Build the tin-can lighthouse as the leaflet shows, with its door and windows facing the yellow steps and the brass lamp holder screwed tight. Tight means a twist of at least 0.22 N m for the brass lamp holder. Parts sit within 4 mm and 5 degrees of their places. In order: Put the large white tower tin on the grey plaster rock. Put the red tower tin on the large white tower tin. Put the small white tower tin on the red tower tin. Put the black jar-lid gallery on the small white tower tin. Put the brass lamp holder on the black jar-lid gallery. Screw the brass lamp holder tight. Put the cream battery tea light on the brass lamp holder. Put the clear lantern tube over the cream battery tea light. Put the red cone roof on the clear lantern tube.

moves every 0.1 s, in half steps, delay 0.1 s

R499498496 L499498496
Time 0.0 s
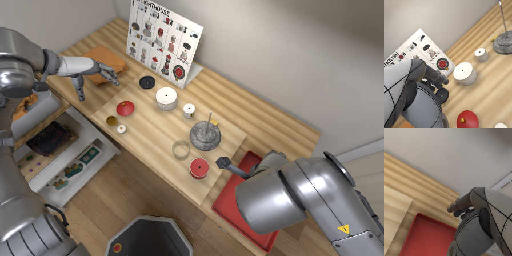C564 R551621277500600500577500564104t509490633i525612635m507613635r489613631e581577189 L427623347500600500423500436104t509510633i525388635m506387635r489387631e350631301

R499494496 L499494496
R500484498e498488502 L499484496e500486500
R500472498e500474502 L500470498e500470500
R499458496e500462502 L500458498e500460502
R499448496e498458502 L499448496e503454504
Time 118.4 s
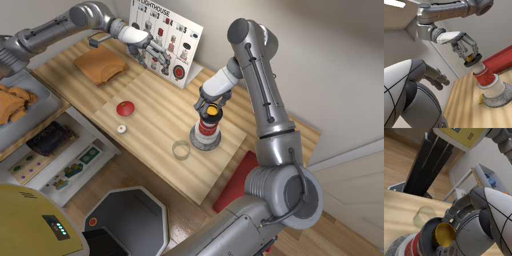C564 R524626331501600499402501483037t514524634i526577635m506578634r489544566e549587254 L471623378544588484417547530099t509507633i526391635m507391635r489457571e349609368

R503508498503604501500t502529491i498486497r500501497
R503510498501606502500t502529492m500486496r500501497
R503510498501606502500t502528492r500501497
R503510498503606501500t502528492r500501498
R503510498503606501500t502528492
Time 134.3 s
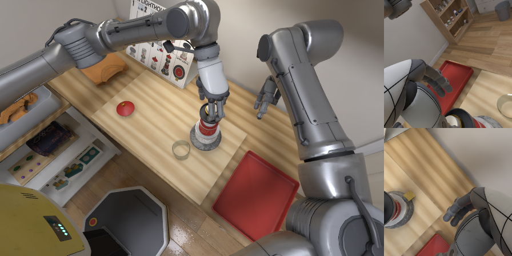C564 R561614321489589457525545586056t513515634i526586635m506587635r489543571e557570234 L511617321501600501454499589072t511493634i526405636m507405635r489457571e420592361

R517470447550442495500 L429596449498482501500t498510500i500490500m500490500
R521470442549442501500 L446616459498484501500
R524472443549440508500 L462624473498486501500
R525474444548440514500 L472622480497488499500
R525476447546444517500 L482598488497490499500
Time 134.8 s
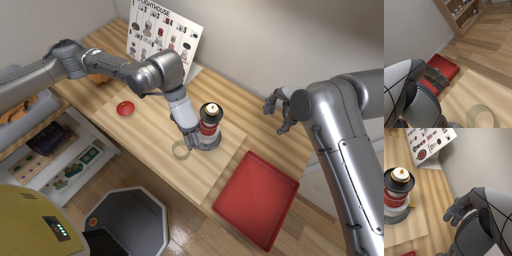C564 R567607308501600499472501596056t513515634i526586635m506587635r489543571e561572201 L498646311500600500442500581092t510503634i526395636m507395635r489457571e405613363

R525476452542446520500 L488568493500492500500
R520478462532458519500 L493536497
R515484473523470516500
R507492486511484509500
hold
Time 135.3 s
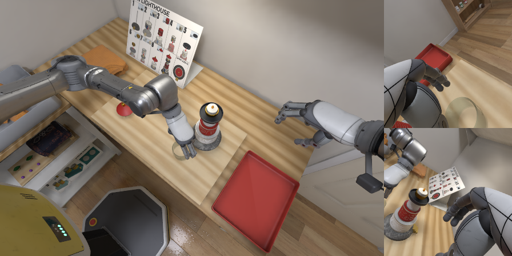C564 R572603301485596523444473578056t513515634i526586635m506587635r489543571e560578194 L497656311500600500439500579092t510503634i526395636m507395635r489457571e402619362

L497498499
hold
L497500499
R497498499
hold
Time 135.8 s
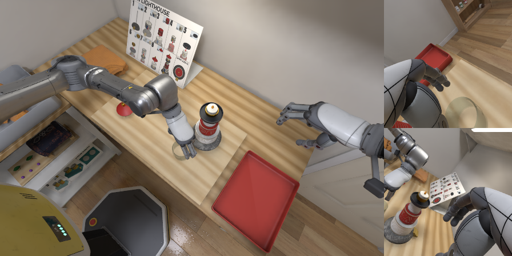C564 R572603301484596523444472578056t513515634i526586635m506587635r489543571e560578194 L497656311500600500439500579092t510503634i526395636m507395635r489457571e402619361

R497496502 L497500499
hold
hold
hold
L499518498
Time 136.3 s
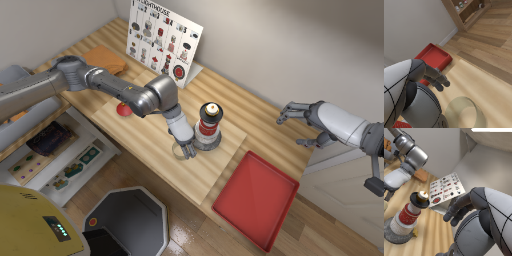C564 R572603301484596523444472578056t513515634i526586635m506587635r489543571e560578195 L497657311500600500439500579092t510503634i526395636m507395635r489457571e402619361

L499538498
L498544501
L498542501t500501500i500501500m500502500
L497534499t501497500i500505500m500505500
L496522498t501494500i500508500m500508500
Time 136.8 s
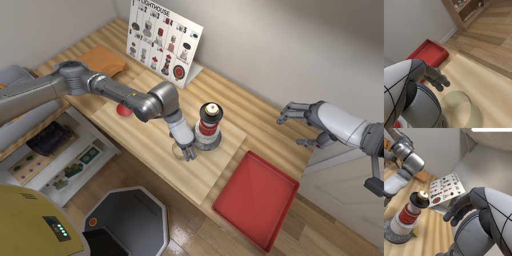C564 R572603301484596523444472578056t513515634i526586635m506587635r489543571e560578195 L497667311499600500439500579092t510504634i526396636m507396635r489457571e401624359

L497508499t502491500i500510500m500510500
Lt501491500i500510500m500511500
L497498499t501491500i500510500m500511500
Lt501491500i500504500m500505500
Lt499500500i500499500m500500499
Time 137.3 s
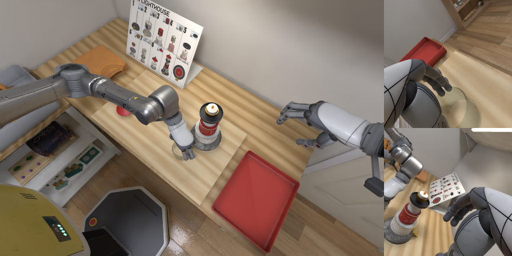C564 R572603301484596523444472578056t513515634i526586635m506587635r489543571e560578195 L497669311500600500439500579068t511494634i526409636m507409636r489457571e401625359

Lt500495500i500501500m500502499r500500498
Lt500491500i499504500m500505499r500500497
Lt500490500i499505500r500500497
Lt500489500i499506500m500507500r500500497
Lt500489500r500500497
Lt500489499r500500497
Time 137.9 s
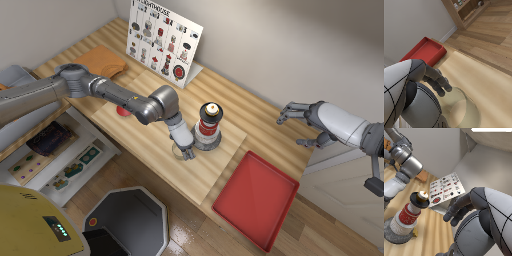C564 R572603301484596523444472578056t513515634i526586635m506587635r489543571e560578195 L497669311500600500439500579068t511493634i525409636m507409635r489457567e401625359

L497496499t500489500r500500497
Lt500489500r500499497
Lt500489500m500506499r500499497
Lt500489500
Lt500489500r500499498
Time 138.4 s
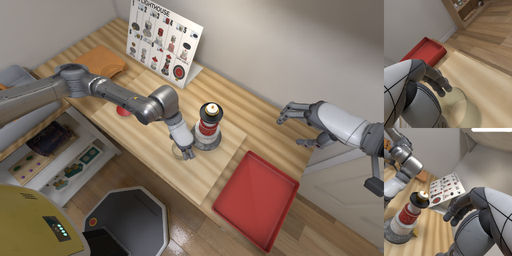C564 R572603301484596523444472578056t513515634i526586635m506587635r489543571e560578195 L497668311500600500439500579067t511493634i525409636m507410636r489456563e401625359

L497482499t500488500
L497454499t500488500r500499499
L499418498t500488500r500498499
L497384499t500489500
L497364499t500489500i500505500
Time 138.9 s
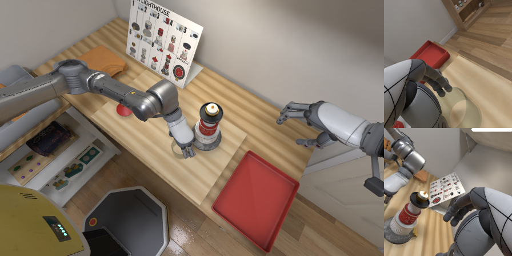C564 R572603301484596523444472578056t513515634i526586635m506587635r489543571e560578195 L497656311500600500439500579067t511493634i525409636m507410636r489454560e403617362

L497356499t500489500
L498354501t500489500
L502354503t500488500
L510358508t500488500
L521364517t500489500
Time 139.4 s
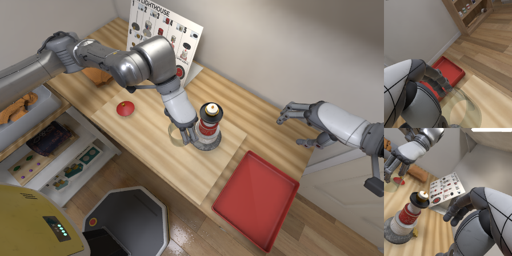C564 R572603301484596523444472578056t513515634i526586635m506587635r489543571e560578195 L498618311500600500439500579067t511493634i526409636m507410636r489453560e410594366

L541392532t500489500
L564434548t500489500
L583472562t500489500
L594494571t500488500
L580520562501498497500t500488500
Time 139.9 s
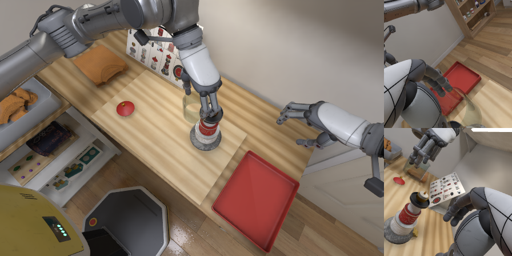C564 R572603301484596523444472578056t513515634i526586635m506587635r489543571e560578195 L514599323499600499439500579067t511493634i526409636m507410636r489453560e424580360

L547550538t500489500
L517566518t500489500
L502566506t500488500
L498546501t500488500
L496522498t500488500
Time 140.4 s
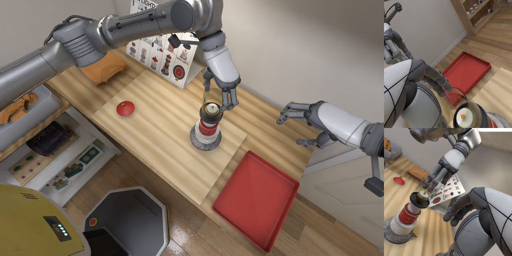C564 R572603301484596523444472578056t513515634i526586635m506587635r489543571e560578195 L524612331500600499438501579067t511493634i526409636m507410636r489453560e428587357

Lt500489500
Lt500489500
Lt500488500
Lt500488500
Lt500488500
L496498501t500489500
Lt500489500e504490499
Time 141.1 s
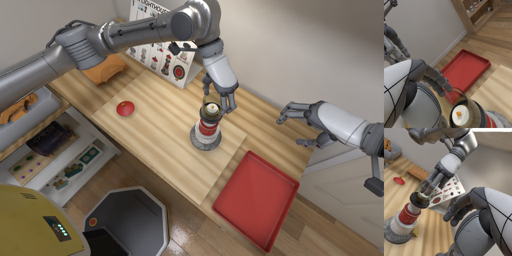C564 R572603301484596523444472578056t513515634i526586635m506587635r489543571e560578195 L524614331500600500438500579067t511493634i526409636m507410636r489453560e427588357

Lt500488500
Lt500488500
Lt500488500
Lt500488500
L496502498504500495500t500488500
L496504498506500491500t500489500
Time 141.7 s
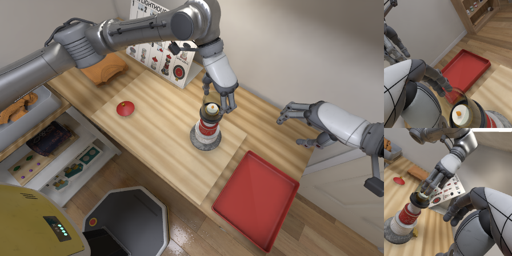C564 R572603301484596523444472578056t513515634i526586635m506587635r489543571e560578195 L524614331502600501438500579067t511493634i526409636m507410636r489453560e426587358

L494506499504500492500t500489500
L494506499t500488500
L497508499t500488500
L499508498t500488500
L497508499t500488500
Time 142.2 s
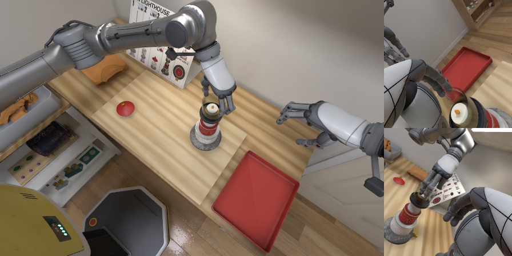C564 R572603301484596523444472578056t513515634i526586635m506587635r489543571e560578195 L524616331505600503438501579067t511493634i526409636m507410636r489453560e425590359

L496508498t500488500
L497510499t500488500
L498498501t500488499
Lt500488499
Lt500488499
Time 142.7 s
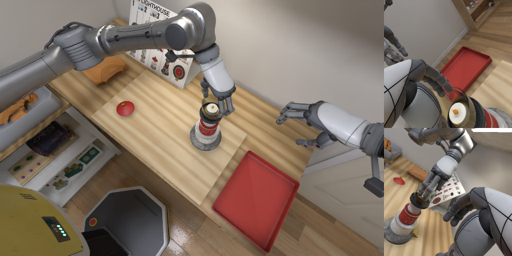C564 R572603301484596523444472578056t513515634i526586635m506587635r489543571e560578195 L524617331505600503438501579067t511493634i526410636m507410635r489453560e425590359

Lt500488500
Lt500488500
L496498498t500488500
Lt500488500
L497494499t500488500
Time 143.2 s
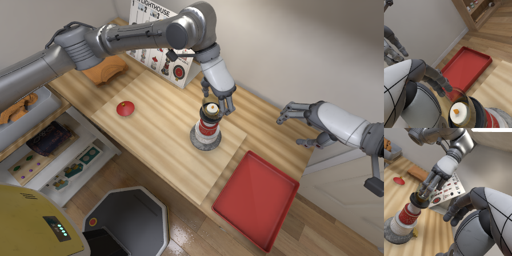C564 R572603301484596523444472578056t513515634i526586635m506587635r489543571e560578195 L524617331505600503438501579067t511493634i526410636m507410635r489453560e425590359

L497492499t500488500
Lt500488500
L494498499t500488500
L494502499t500488500
L497506499t500488500
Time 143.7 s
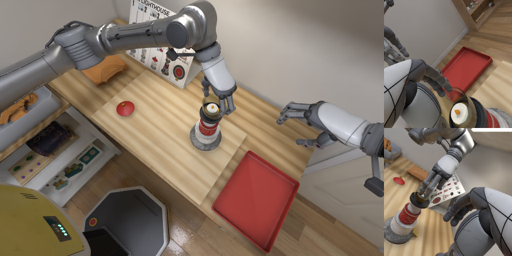C564 R572603301484596523444472578056t513515634i526586635m506587635r489543571e560578195 L524616331505600503438501579067t511493634i526410636m507410635r489453560e425590359

L497508499t500488500
L497508499t500488500
L497512499t501488500
L498512501t501488500
L498496501t501488500
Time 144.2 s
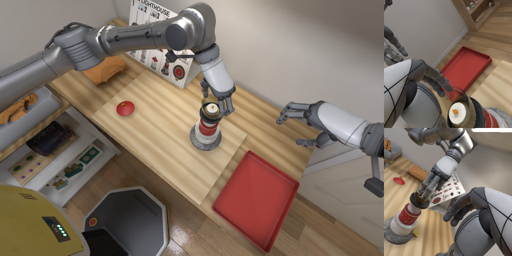C564 R571603301484596523444472578056t513515634i526586635m506587635r489543571e560578195 L524618330505600503438501579067t511493634i526410636m507410635r489453560e425591359

Lt500488500
Lt500488500
L496498498t501488500i499505499
Lt501488500
Lt501489500
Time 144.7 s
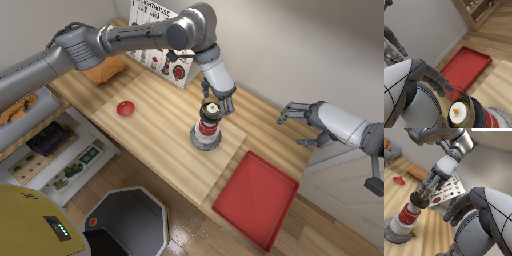C564 R572603301484596523444472578056t513515634i526586635m506587635r489543571e560578195 L524617331505600503438501579067t511493634i526409635m507410635r489453560e425590359

Lt501489500
L497496499t501489500
L497496499501500502500t501489500
L499496498505500504500t500489500
L499498498508500504500t500489500
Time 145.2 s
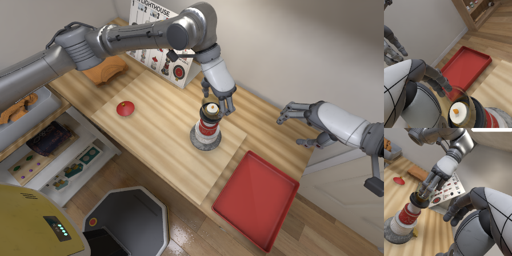C564 R572603301484596523444472578056t513515634i526586635m506587635r489543571e560578195 L524617331503600504438499579067t511493634i526409635m507410635r489453560e426589358

L496502498t500489500
L496506498t500488500
L497506499t500488500
L497506499t501488500
Lt501488500
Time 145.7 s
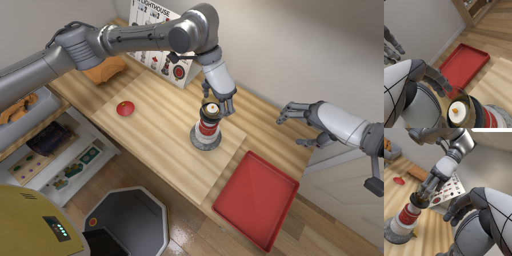C564 R572603301484596523444472578056t513515634i526586635m506587635r489543571e560578195 L524618330503600506438497579067t511493634i526410635m507411635r489453560e426589358

Lt501488500
L498498501t501488500
Lt501488500
Lt501488500
Lt501488500
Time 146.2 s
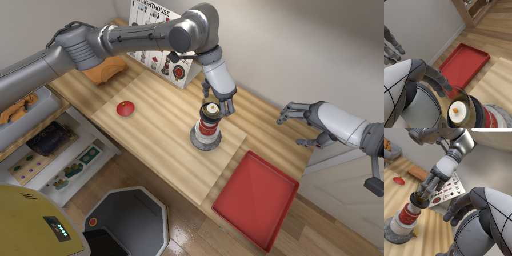C564 R572603301484596523444472578056t513515634i526586635m506587635r489543571e560578195 L524618331502600506438496579067t511493634i526410635m507411635r489453560e426589358

Lt501488500
Lt501488500
Lt500494500i500502500m500502500
L497500499t500499500i500500501m500501500
Lt500501500i500499500m500499500
hold
Lt500501500i500499499m500499500
Lt500501500i500498500m500498500
Lt499505500i500495500m500495500
Lt499504500i500494500m500493500r500502505
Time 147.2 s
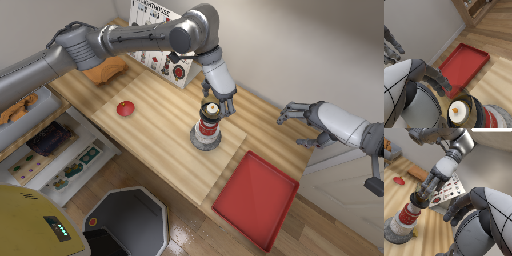C564 R572603301484596523444472578056t513515634i526586635m506587635r489543571e560578195 L524618331502600506438496579076t511498634i526405635m507406635r489453560e426589358

Lt500502500i500495500m500494500
Lt500499500r500501506
L497490499t500501500i500496500m500496500r500501506
L497478499t499505500i500494500m500493500r500501505
L496456498t499504500r500501504
